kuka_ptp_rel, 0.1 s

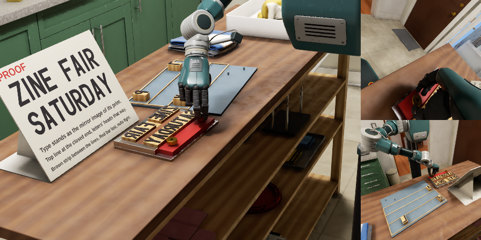R joints 85 40 -117 113 108 -38 -57, 359 -7 46, 0 0 -100, -37 93 1, 27, tips 15 27 123, 24 69 125, 6 69 125, -10 40 66, -21 39 59. Torso joints 779. Base. Camera -291 1236 664, 45 -79 -41, -88 -48 -5

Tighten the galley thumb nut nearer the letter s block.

PTP_REL {A1 -0.28, A2 -0.07, A3 -0.01, A4 -0.24, A5 -0.07, A6 0.08, A7 -0.19}
GRIP(33.3)
SET_thumb({thumb_x -0.4, thumb_y -0.9, thumb_z 0.0})
